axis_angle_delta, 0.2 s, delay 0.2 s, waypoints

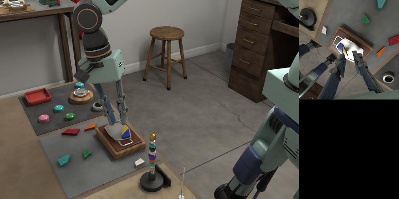R 535 -123 76, -18 9 -98, 88 -44 -20, 24. Base. Camera 638 557 548, -24 -82 -52, -96 27 1

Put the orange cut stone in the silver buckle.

position: 5.6 -5.4 0.0; rotation: -0.21 -0.24 -0.95 31.3
base: 0.0 0.0 0.0
